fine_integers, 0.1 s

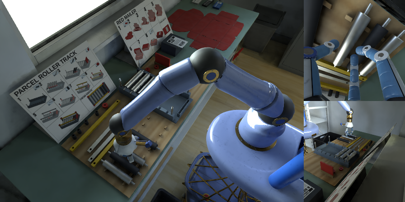R 459 339 60, 0 -2 -100, 0 100 -2, 29, tips 0 -43 147, 11 6 147, -11 6 147. Base. Camera 172 580 900, 34 -50 -79, -83 -56 0
45857,33855,6043,-6,-31406,255,2881,0,-4286,14702,1059,602,14658,-1055,607,14667,0,0,0

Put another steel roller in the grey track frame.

45865,33870,4014,-14,-31422,233,2905,0,-4312,14706,987,558,14693,-982,560,14701,9,15,0
